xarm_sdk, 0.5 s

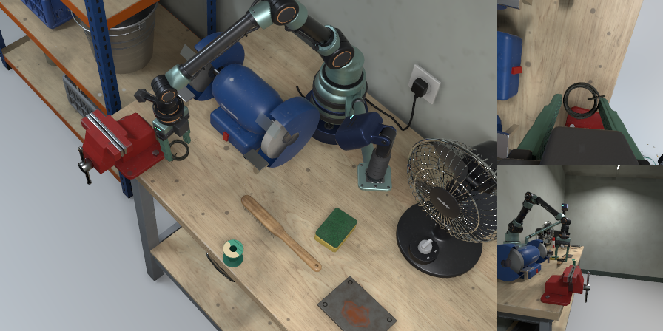R 395 215 127, -8 -4 -100, 60 80 -8, 54. Camera 221 1252 1619, 0 -56 -83, -100 -5 3
arm.set_servo_cartesian([395.3, 214.9, 127.4, -175.5, -2.0, 142.8])
arm.set_gripper_position(574)

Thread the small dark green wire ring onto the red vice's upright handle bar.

arm.set_servo_cartesian([487.8, 224.4, 163.8, -190.2, -5.6, 86.6])
arm.set_gripper_position(539)
